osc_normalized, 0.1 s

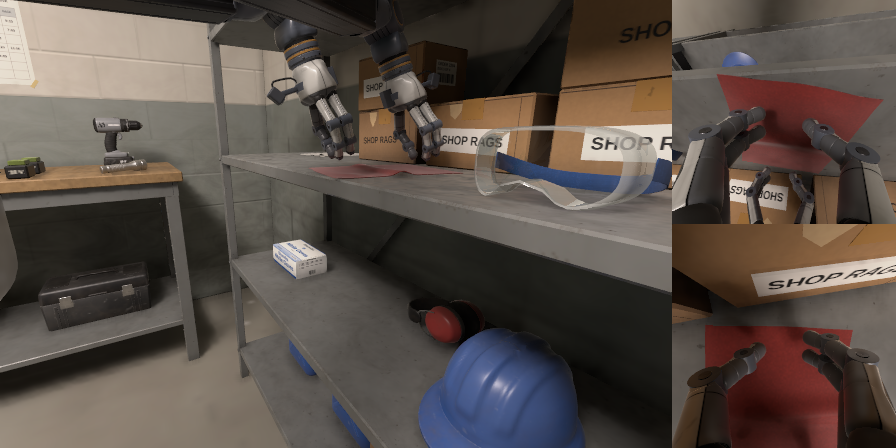R 739 -443 986, 12 -33 -94, -81 -58 10, 40, tips 0 -29 145, 12 29 147, -12 28 147. L 634 -295 994, 12 -32 -94, 81 58 -9, 40, tips 0 29 146, 12 -28 147, -12 -28 146. Camera 40 -444 1018, 94 24 -26, 24 -97 -1

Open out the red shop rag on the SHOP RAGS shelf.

[-0.002, 0.005, -0.018, -0.014, -0.005, -0.021, 0.36, 0.000, 0.000, 0.000, 0.000, 0.000, 0.000, 0.000, 0.000, 0.000, 0.011, 0.011, -0.030, 0.001, 0.002, -0.021, 0.36, 0.000, 0.000, 0.000, 0.000, 0.000, 0.000, 0.000, 0.000, 0.000]
